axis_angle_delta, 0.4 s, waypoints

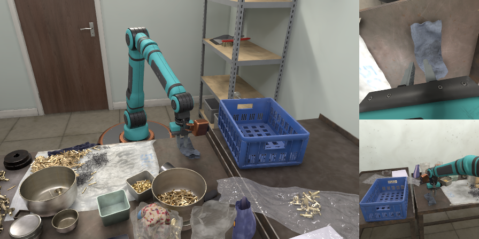R 702 202 802, 0 0 -100, -6 100 0, 24. Camera 1737 -24 1511, -86 18 -47, 20 98 1

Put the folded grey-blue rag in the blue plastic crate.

position: 0.0 0.0 -3.0; rotation: -0.03 0.03 1.00 2.4
